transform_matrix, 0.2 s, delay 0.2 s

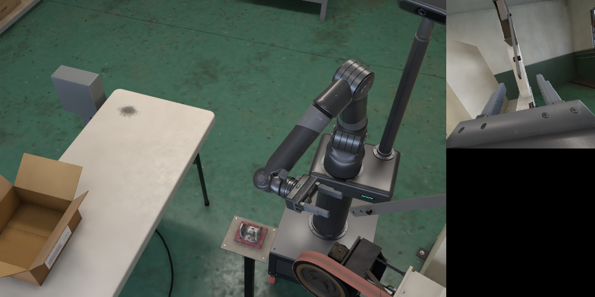R 551 13 1226, 27 93 25, 96 -28 -1, 66. Camera 1351 40 2324, -61 -27 -75, -36 93 -4
matrix: -0.058 0.961 0.269 0.551 -0.240 -0.275 0.931 0.013 0.969 -0.010 0.247 1.226; gripper: 0.066

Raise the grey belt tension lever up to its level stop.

matrix: -0.063 0.961 0.268 0.552 -0.247 -0.275 0.929 0.022 0.967 -0.007 0.255 1.231; gripper: 0.032
